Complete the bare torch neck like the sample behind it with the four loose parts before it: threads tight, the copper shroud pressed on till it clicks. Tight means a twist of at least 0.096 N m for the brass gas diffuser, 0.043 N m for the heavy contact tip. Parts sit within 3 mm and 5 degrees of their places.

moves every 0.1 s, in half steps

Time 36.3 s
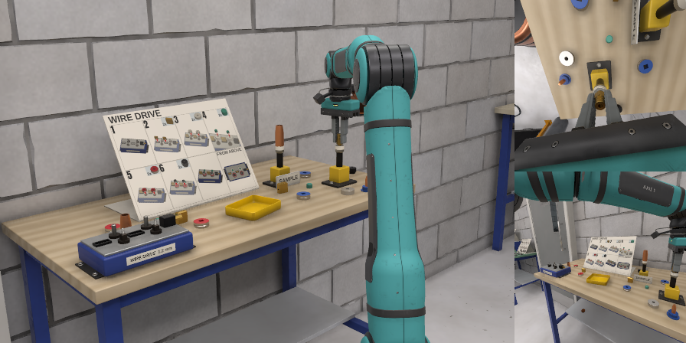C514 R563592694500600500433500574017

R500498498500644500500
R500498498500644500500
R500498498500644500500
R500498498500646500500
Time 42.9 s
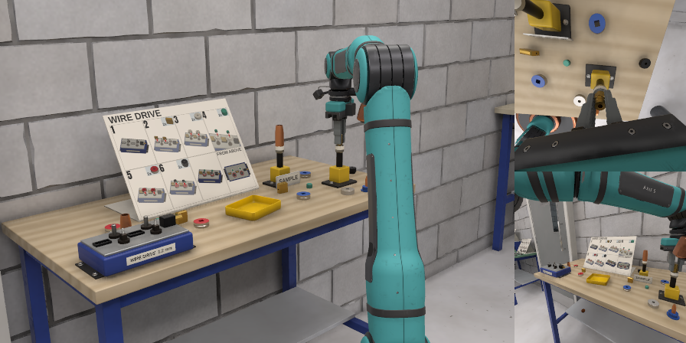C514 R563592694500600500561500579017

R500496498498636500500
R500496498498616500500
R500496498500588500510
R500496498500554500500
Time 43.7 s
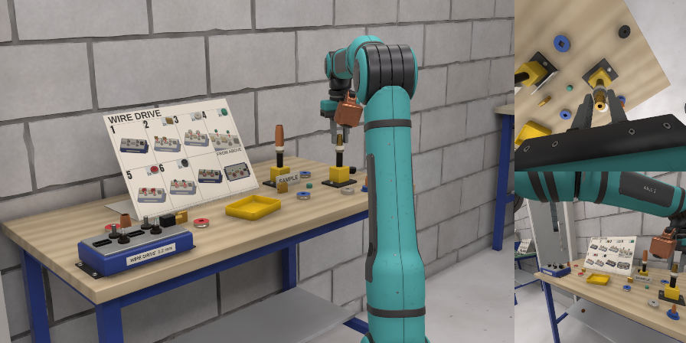C514 R563592694500600500597500524027

R500496498500414500500
R498496498500380500500
R498498498500362500500
R497498496500358500500
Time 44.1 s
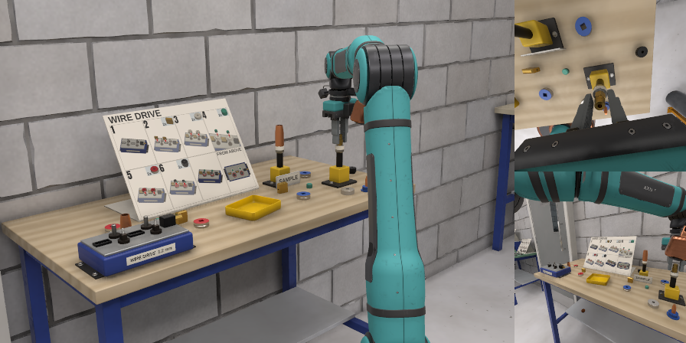C514 R563592694500600500565500576027

R499498496500356500500
R500496498500356500500
R500496498500356500500
R500496498502356500500
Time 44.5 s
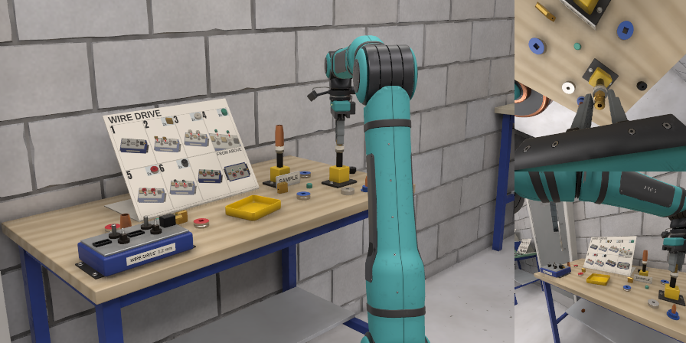C514 R563592694500600499493501600027

R499498496502356500500
R499498496502356500500
R499498496500356500500
R500496498500356500500
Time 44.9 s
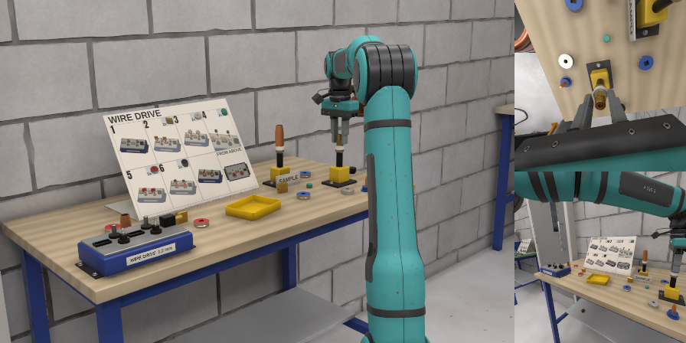C514 R563592694500600500425500566027

R500496498500358500500
R500496498500358502500
R498498498500358502500
R500498498500356502500
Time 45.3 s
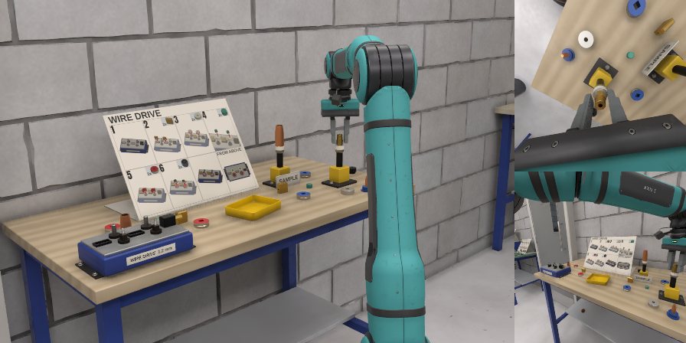C514 R563592694500600500400500494027

R500498498502356500500
R499496496502356500500
R499496496500356500500
R497496496500356500500
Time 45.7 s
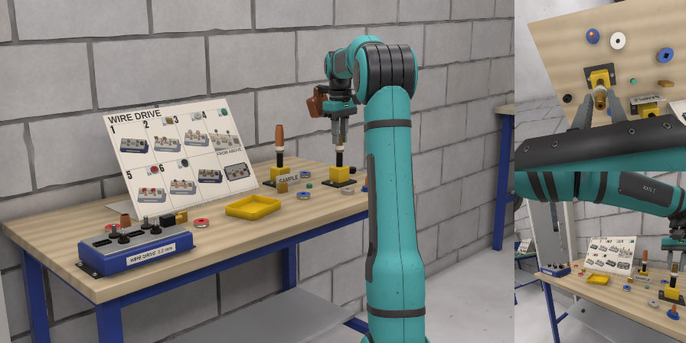C514 R563592694500600500433500426027

R500498498500356500500
R500498498500356502500
R500496498500356500500
R500496498500356500500
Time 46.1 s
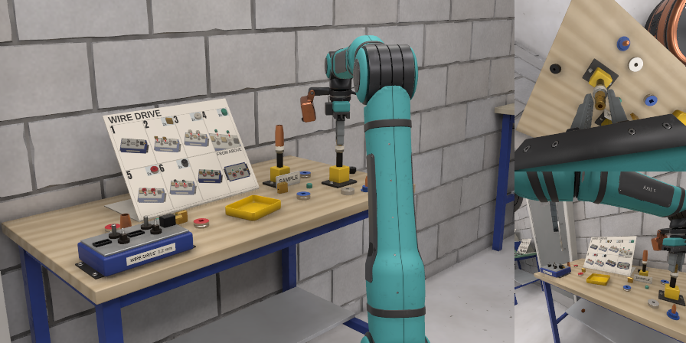C514 R563592694500600500505500400027

R498496498500360500500
R500498498498382500500
R500498498498412500500
R500498498500446500500
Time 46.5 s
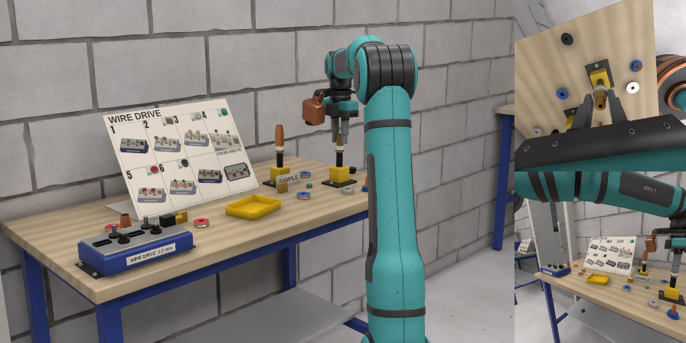C514 R563592694500600500563500422027

hold
hold
R499496496500498500474
hold
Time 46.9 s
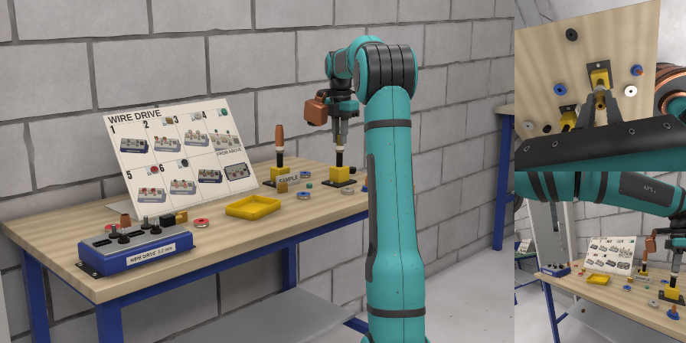C514 R563592694500600500568500427017

hold
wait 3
R500496498500524500500
R500498498500550500500
R500498498500588500500
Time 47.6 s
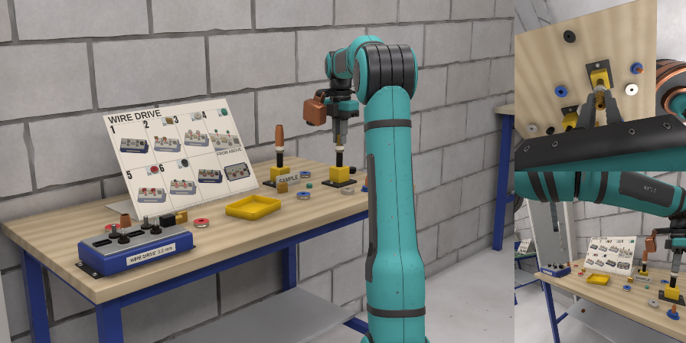C514 R563592694500600500561500421017

R500498498500616500500
R498498498500636500500
R498498498500646500500
R498498498500648500500
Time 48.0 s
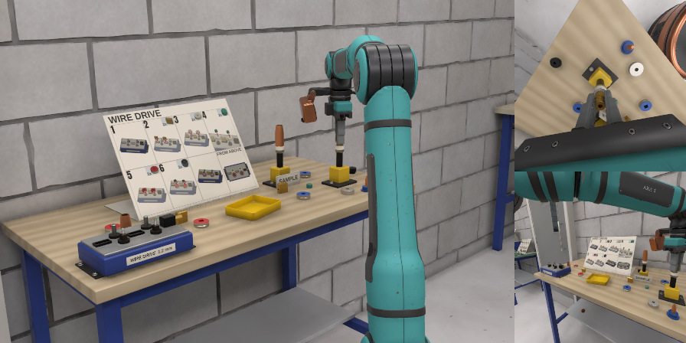C514 R563592694500600500499500400017

R498498498500650500500
R500498498500650500500
R500498498500650500500
R500498498500648500500
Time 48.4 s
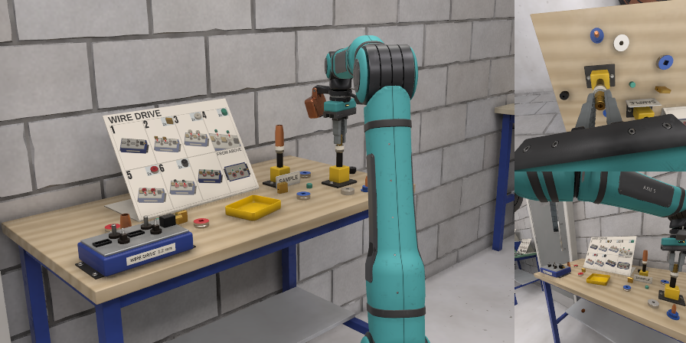C514 R563592694500600500426500432017

R500498498500648500500
R500498498500648500500
R500498498500650500500
R500498498500650500500
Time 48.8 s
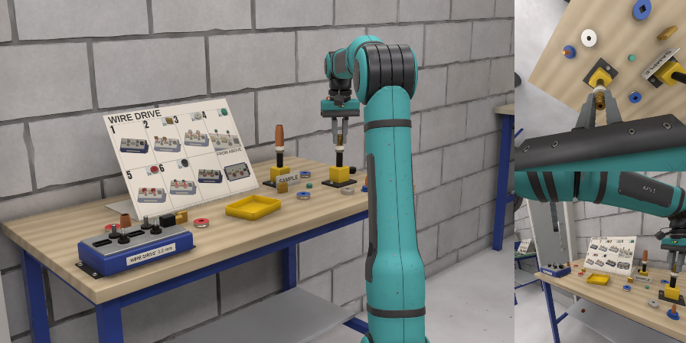C514 R563592694500600500400500506017

R500498498500650500500
R500498498500650500500
R500498498500650500500
R500498498500650500500
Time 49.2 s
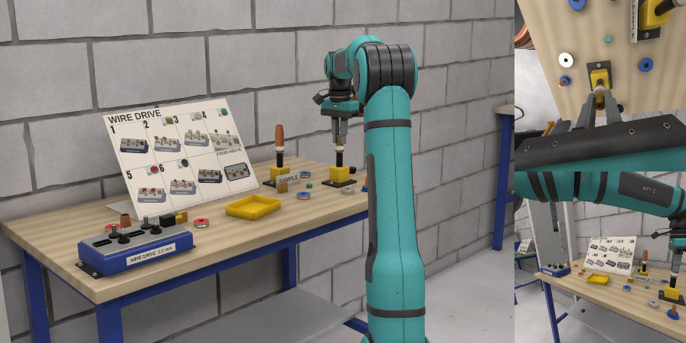C514 R562592694500600500436500577017

R500498498500650500500
R500498498500648500500
R500498498500648500500
R500498498500648500500
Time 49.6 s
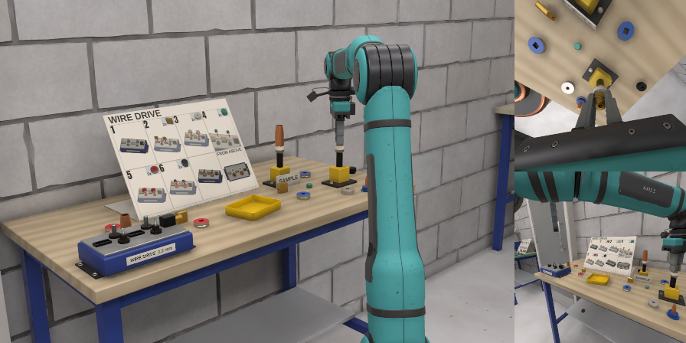C514 R562592694500600500511500599017

R500498498500650500500
R500498498500650500500
R500498498500646500500
R500498498500622500500
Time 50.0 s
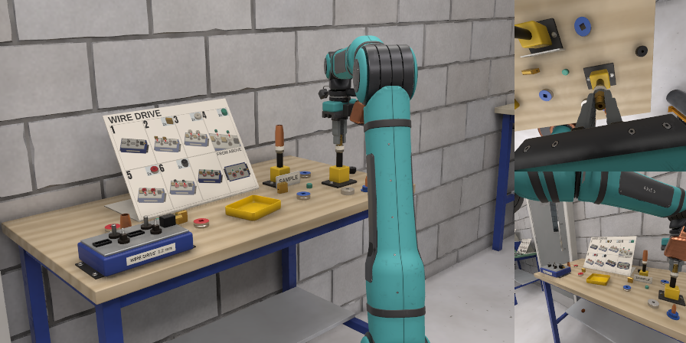C514 R562592694500600500580500560017

R500498498500592500511
R500496498500556500500
hold
R499496496
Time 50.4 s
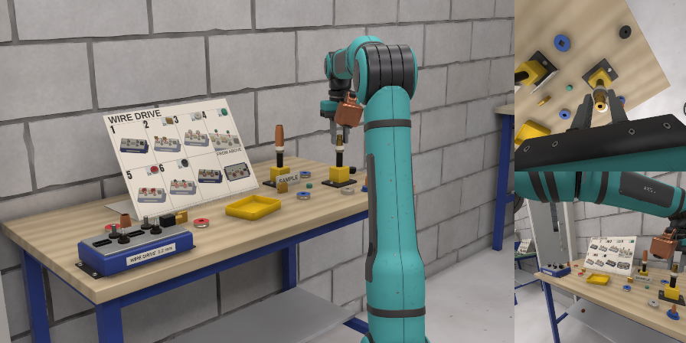C514 R563592694500600500597500523028

R499498496500494500500
R499498496500456500500
R500498498500414500500
R500496498500380500500
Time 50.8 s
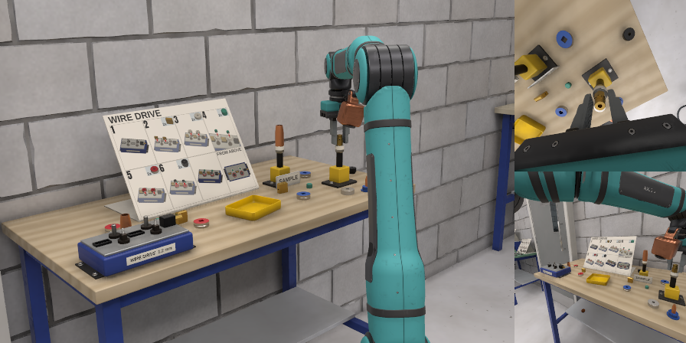C514 R563592694500600500592500539028

R500496498500364500500
R500496498500358500500
R497498496500356500500
R497498496500356500500
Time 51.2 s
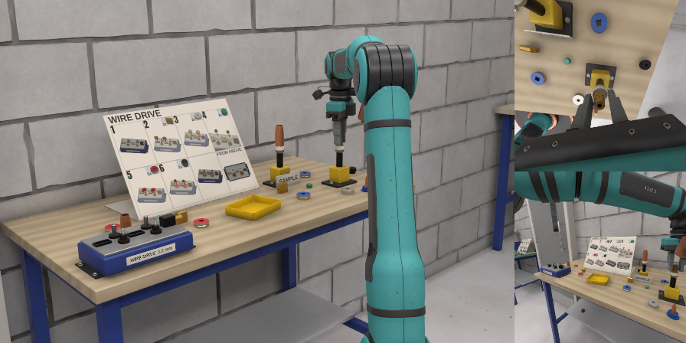C514 R563592694500600499541501591028

R497498496502356500500
R500496498502356500500
R500496498502356500500
R500496498500356500500
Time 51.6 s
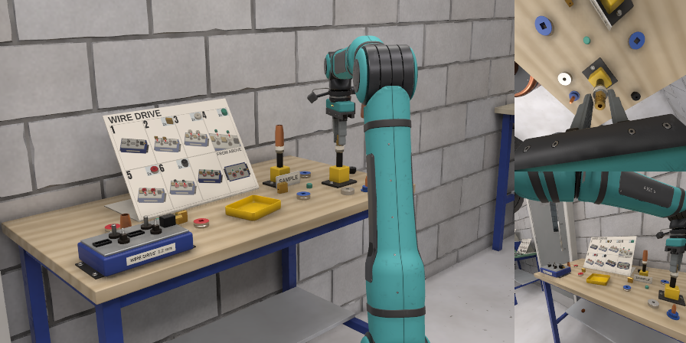C514 R563592694500600500465500594028

R500496498500356500500
R500496498500356500500
R499498496500356500500
R499498496500356502500
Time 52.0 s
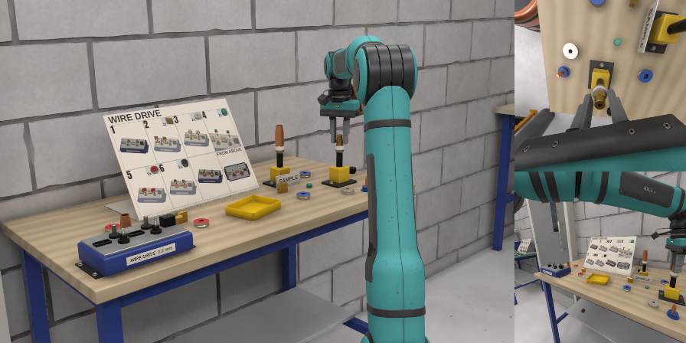C514 R563592694500600500409501541028

R499498496500356502500
R500496498500358502500
R500496498500358500500
R500496498500356500500
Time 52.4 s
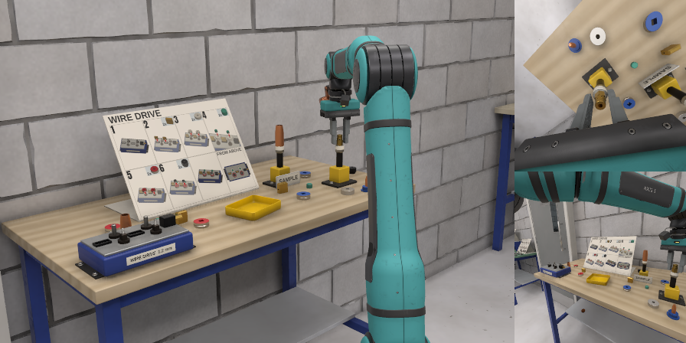C514 R563592694500600500406500466028

R500498498500356500500
R500498498500356502500
R500498498500356502500
R499496496500356502500
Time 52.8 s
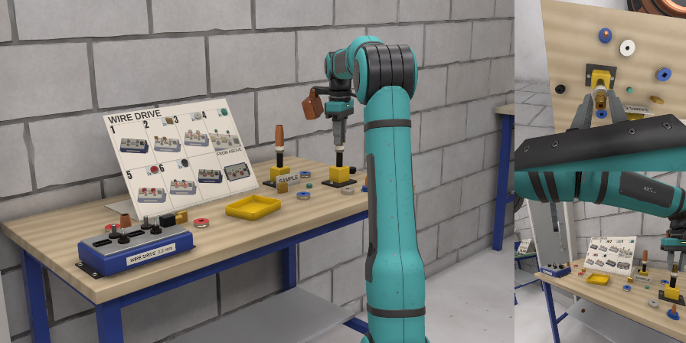C514 R563592694500600500458500409028

R497496496500356500500
R497496496500356500500
R498498498500362500500
R500498498500382500500
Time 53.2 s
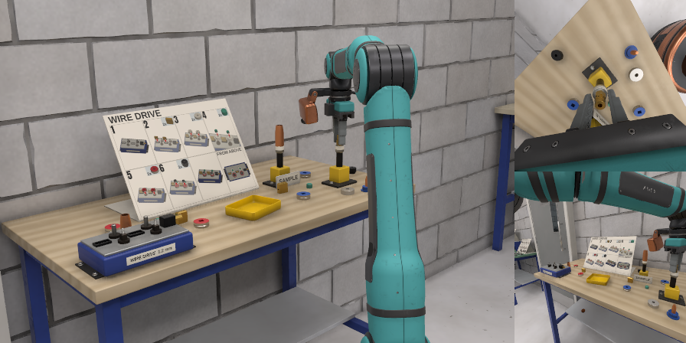C514 R562592694500600500534500406028

R500498498500410500500
R500496498500446500500
hold
hold
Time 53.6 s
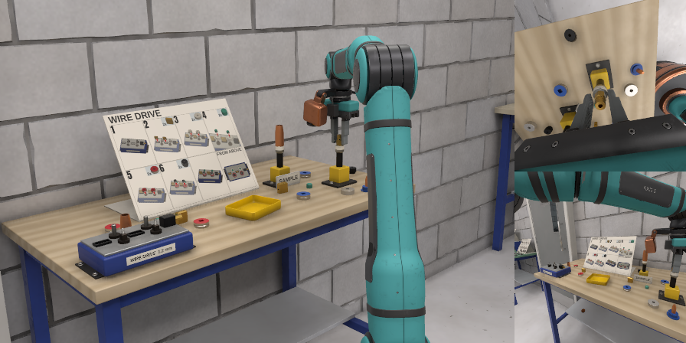C514 R563592694500600500567500426028

R500498498500498500473
hold
hold
hold
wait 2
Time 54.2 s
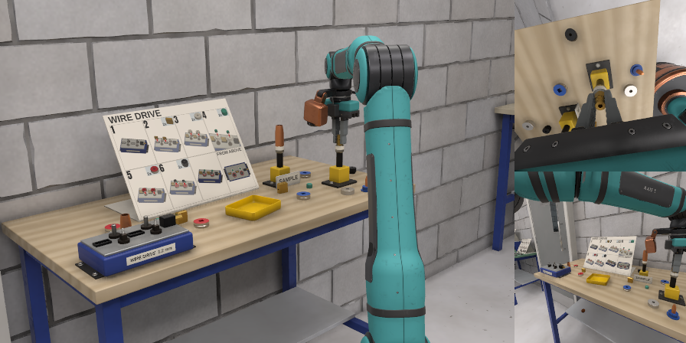C514 R563592694500600500568500427017

R500498498500524500500
R500498498500550500500
R500498498500584500500
R500498498500608500500
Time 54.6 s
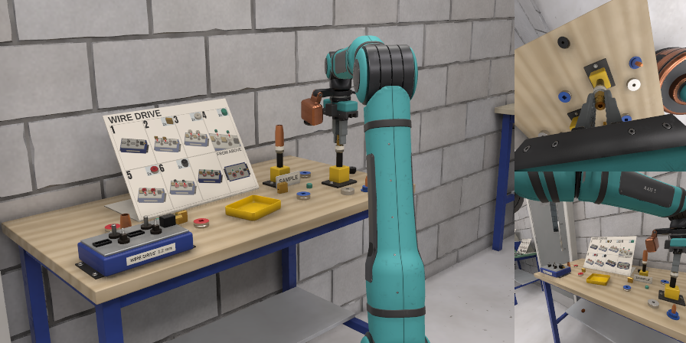C514 R563592694500600500545500411017

R498498498500624500500
R498498498500632500500
R498498498500634500500
R498498498500634500500
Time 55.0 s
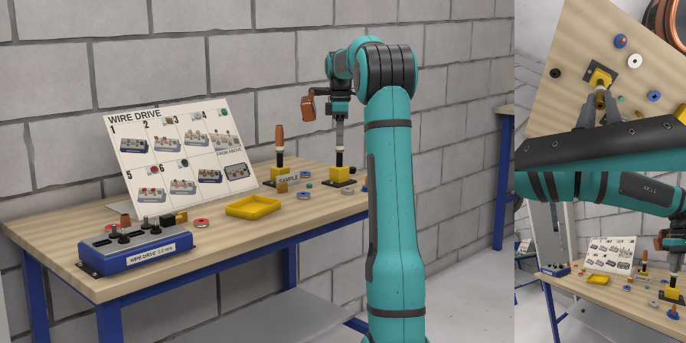C514 R563592694500600500477500403017

R498498498500634500500
R500498498500634500500
R500498498500636500500
R500498498500636500500
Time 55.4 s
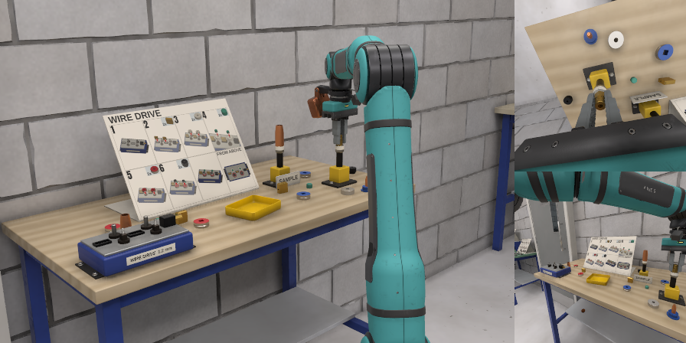C514 R563592694500600500418500443017

R500498498500636500500
R500498498500634500500
R500498498500634500500
R500498498500632500500
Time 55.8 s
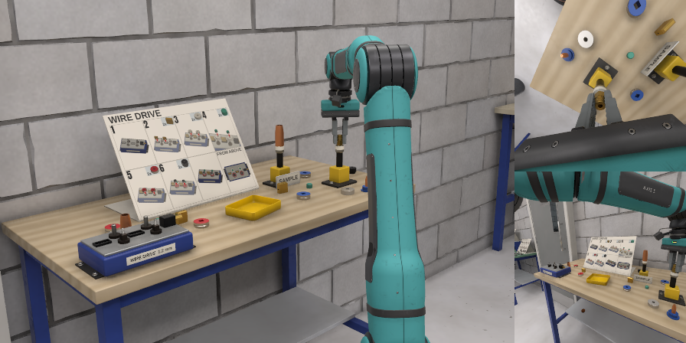C514 R563592694500600500401500513017

R500498498500614500500
R500498498500594500500
R500498498500578500500
R500498498500570500500
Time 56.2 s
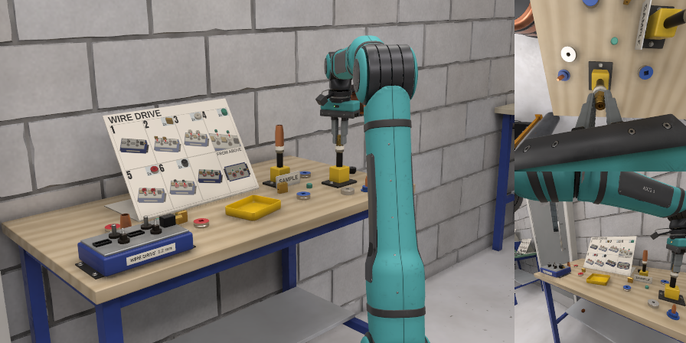C514 R562592694500600500421500561017

R500498498500568500500
R500498498500568500500
R500498498500568500500
R500498498500566500500
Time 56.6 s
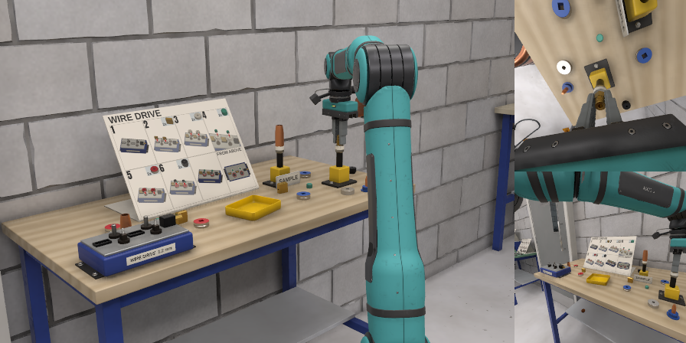C514 R562592694500600500448500585017

R500498498500566500500
R500498498500566500500
R500498498500566500500
R500498498500566500500
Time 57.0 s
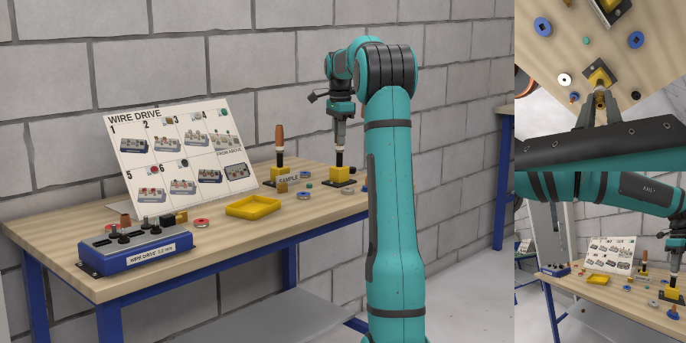C514 R563592694500600500480500598018

R497496496500482500500
hold
hold
hold
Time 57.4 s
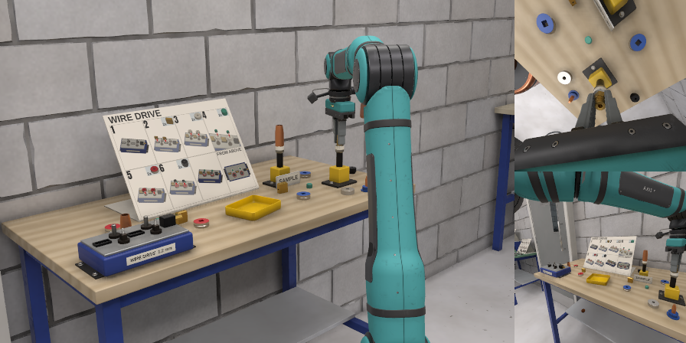C514 R562592694500600500469500595017

R500496498
R500496498500500500510
hold
hold
